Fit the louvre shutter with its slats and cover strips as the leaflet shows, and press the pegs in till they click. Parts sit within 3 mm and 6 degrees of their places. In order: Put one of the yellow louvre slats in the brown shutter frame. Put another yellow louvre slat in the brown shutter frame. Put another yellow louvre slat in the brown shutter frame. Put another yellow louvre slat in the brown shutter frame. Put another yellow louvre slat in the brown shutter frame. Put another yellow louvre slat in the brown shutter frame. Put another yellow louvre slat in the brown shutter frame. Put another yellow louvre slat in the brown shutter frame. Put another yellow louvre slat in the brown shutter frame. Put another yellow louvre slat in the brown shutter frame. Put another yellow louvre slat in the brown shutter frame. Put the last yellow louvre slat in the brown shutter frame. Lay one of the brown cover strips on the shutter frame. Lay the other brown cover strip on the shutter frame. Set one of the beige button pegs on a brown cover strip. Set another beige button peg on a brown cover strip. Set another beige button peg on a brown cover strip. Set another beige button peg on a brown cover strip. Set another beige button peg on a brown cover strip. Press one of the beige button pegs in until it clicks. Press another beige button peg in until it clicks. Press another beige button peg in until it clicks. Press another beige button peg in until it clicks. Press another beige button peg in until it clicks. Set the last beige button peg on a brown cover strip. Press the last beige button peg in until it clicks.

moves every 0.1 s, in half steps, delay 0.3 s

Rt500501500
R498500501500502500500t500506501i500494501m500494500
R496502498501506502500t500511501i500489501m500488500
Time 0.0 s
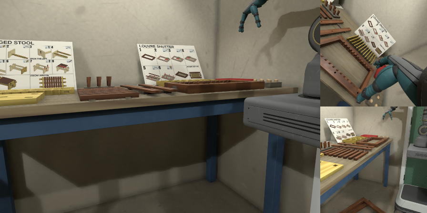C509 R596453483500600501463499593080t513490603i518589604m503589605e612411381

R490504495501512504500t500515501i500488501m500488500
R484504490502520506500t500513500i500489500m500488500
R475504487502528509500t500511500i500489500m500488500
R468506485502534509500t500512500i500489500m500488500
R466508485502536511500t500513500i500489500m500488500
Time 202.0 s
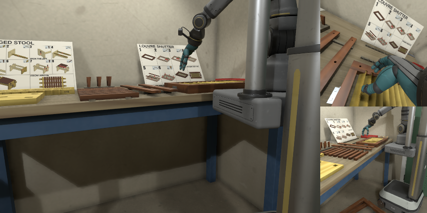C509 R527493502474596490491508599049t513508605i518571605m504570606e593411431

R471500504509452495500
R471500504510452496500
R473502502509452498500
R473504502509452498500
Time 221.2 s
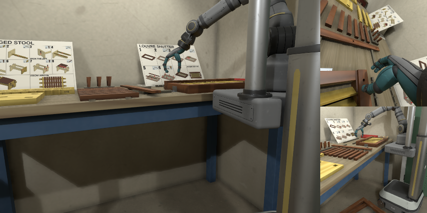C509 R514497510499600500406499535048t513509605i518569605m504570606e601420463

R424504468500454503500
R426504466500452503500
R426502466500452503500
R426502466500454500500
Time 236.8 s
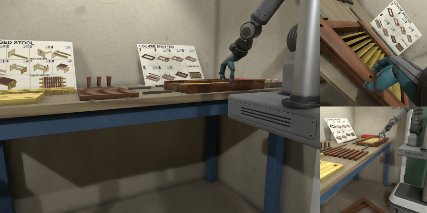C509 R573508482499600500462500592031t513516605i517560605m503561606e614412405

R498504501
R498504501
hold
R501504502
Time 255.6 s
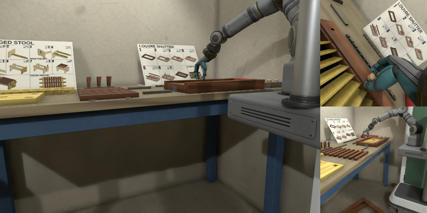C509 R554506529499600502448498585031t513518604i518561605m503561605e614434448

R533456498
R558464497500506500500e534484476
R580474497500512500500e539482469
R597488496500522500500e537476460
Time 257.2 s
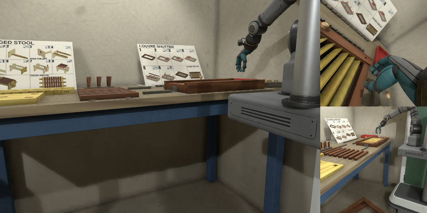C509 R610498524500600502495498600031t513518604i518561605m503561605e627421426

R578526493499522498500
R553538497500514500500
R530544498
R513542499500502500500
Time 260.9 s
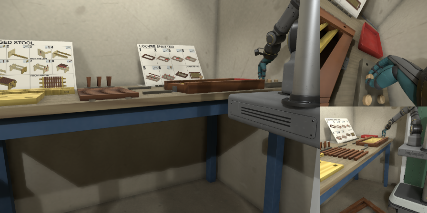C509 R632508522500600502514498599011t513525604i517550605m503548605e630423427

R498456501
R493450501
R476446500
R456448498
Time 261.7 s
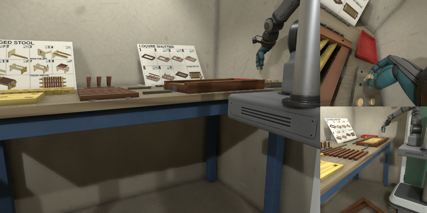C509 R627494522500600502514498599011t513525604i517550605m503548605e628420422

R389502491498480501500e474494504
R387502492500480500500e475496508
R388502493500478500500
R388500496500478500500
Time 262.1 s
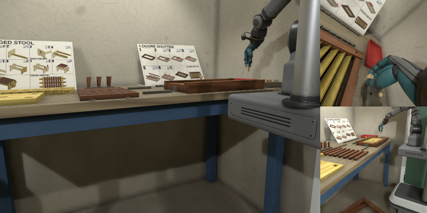C509 R608492520500600501504499600011t513525604i517550605m503548605e621417421

R387500495500478500500
R387500495500480500500
R387500492500480500500
R390500489500480500500
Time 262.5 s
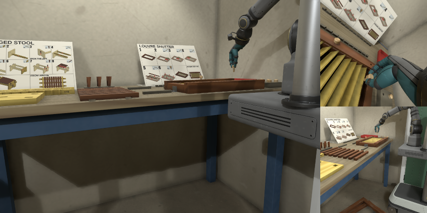C509 R591492519500600501493499600011t513526604i517550605m503548605e619417423

R389498491498480501500
R389500491498480501500e482514534
R387500492500480500500e480518538
R390500492501480502500
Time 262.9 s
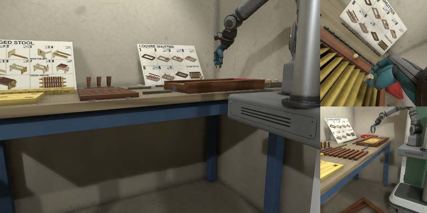C509 R569492517500600501480499598011t513526604i517550605m503548605e613418428

R389498491501478502500
R389498491500478500500
R389498491500478500500
R390498489500480500500
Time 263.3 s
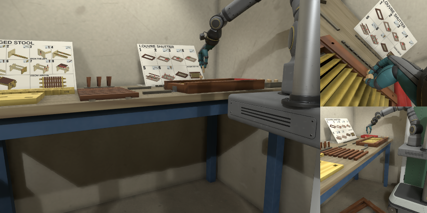C509 R552492516500600501470499595011t513526604i517550605m503548605e610421433

R391498491500480500500
R393498492501480502500
R402506497501482502500
R416514498500484503500
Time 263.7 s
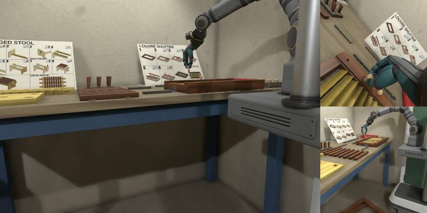C509 R531492514500600501456500590011t513526604i517550605m503548605e602426441

R446520499
R472522501500494500500e486522517
R493522501
R498522501
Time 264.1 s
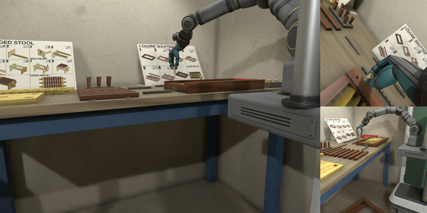C509 R517493513500600500448500586011t513526604i517550605m503548605e595431445

R500522500
R500522500
R500518500
R501512502
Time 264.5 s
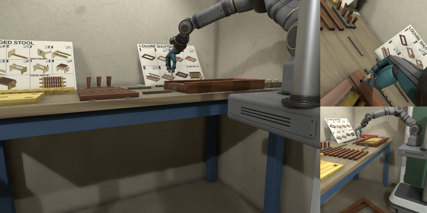C509 R514497513500600500447500585011t513526604i517550605m503548605e593434448

hold
hold
hold
hold
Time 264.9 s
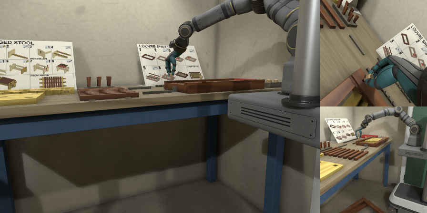C509 R514500513500600501447500585011t513526604i517550605m503548605e592435448

hold
hold
R503498500
hold
Rt501510498i500496499m500497499
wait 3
R502500499
R502502499498500501500
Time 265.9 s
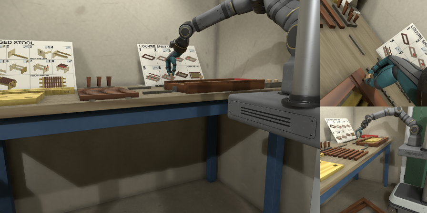C509 R514500514500600501447500585010t513526605i518550605m503549606e593435448

R502502499497500503500
R502504499495500504500
R500504500
R503506500
R501506502
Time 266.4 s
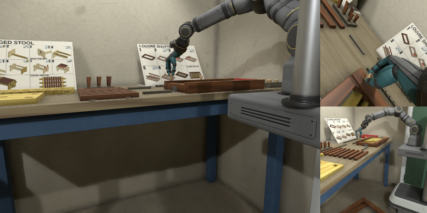C509 R514500513499600500447500585010t513527605i518551605m503549606e593435449

R503506500
R503506500
R503506500
R503506500
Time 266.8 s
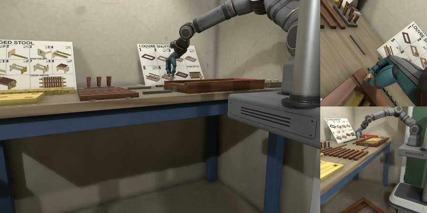C509 R514501513498600499447500585010t513527605i518551605m503549606e593435449

R502508499
R502510499
R500510497
R502510499t500508497i500494498
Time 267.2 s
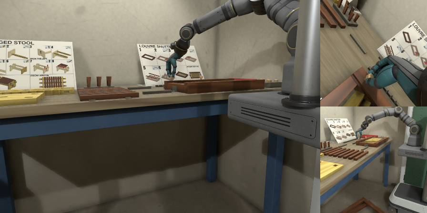C509 R515502513498600499447500585010t513527605i518551606m503549606e593435449

R500510500
hold
hold
hold
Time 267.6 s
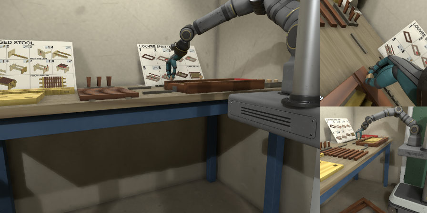C509 R515504513498600499447500585010t513527605i518551605m503549606e593436449

Rt500507498i500496499m500498499
Rt500502500i500499500m500499500
Rt500499500i500501500m500501500
Ri500501500m500501500
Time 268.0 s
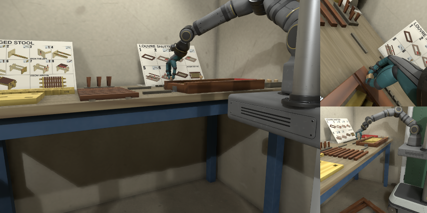C509 R515504513498600499447500585010t513526604i518550605m503549606e593436449

Rt500498500i500502500m500502500
Rt500498500i500503500m500503500
Rt500494500i500506500m500508500
Rt500492500i500508500m500511500
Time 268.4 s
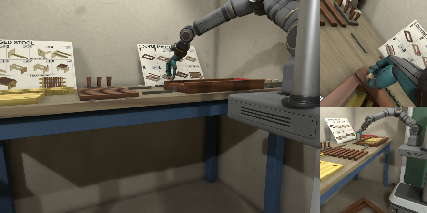C509 R515505513499600499447500585014t513524604i518552606m503550606e593436449

Rt500495500i499507500
hold
Rm501501499
hold
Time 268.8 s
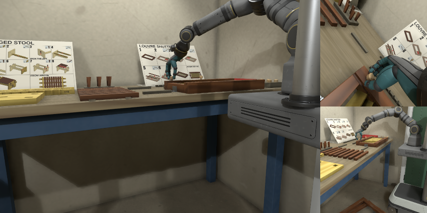C509 R515505513499600499447500585027t513519604i518558606m503559606e593436449

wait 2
R503494500
R503488500
R503476500
R503466500
R514460501
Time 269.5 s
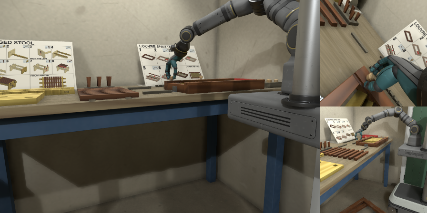C509 R515504513499600499447500585030t512518604i518561606m504561605e593436449

R530460501
R554468501500504500500
R572476501500508500500
R591488498500512500500e553464467
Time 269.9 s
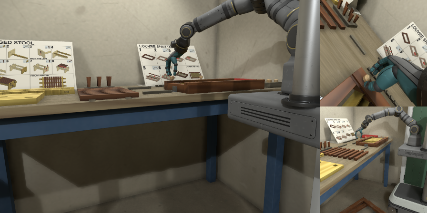C509 R515500513498600499447500585030t512518604i518561606m504561605e594434448

R605496496500516500500e555462460
R611500497500518500500e551462455
R612502498500520500500e544464454
R612502498499520498500e539468453
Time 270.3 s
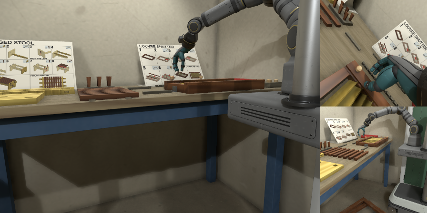C509 R526495513498600499450500587030t512518604i518561606m504561605e601429444

R613502500499520498500e535472451
R613502500500520497500e530476453
R612502501500520497500
R611502499500520497500
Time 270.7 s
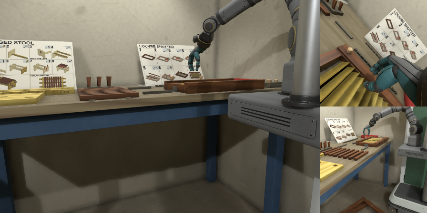C509 R545495513498600500460499592030t512518604i518561606m504561605e609422436

R611504499499520498500
R611502499500520500500
R611504499500520500500
R612504498500520500500
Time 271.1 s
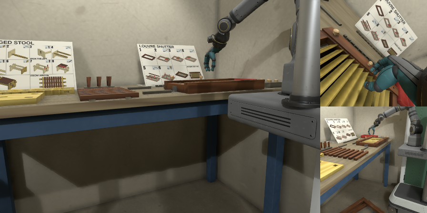C509 R567496513499600500473499596030t512518604i518561606m504561605e615418426

R612504498499518498500
R612506498499520498500
R609504498500520497500e524498479
R609504498502520499500e525500481
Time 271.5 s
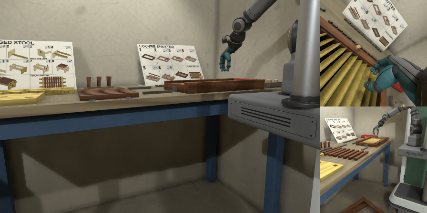C509 R586497512499600501484499599030t512518604i518561606m504561605e618416420

R613504500502520499500
R615504501500520500500
R612504501499520498500
R611502499499518498500
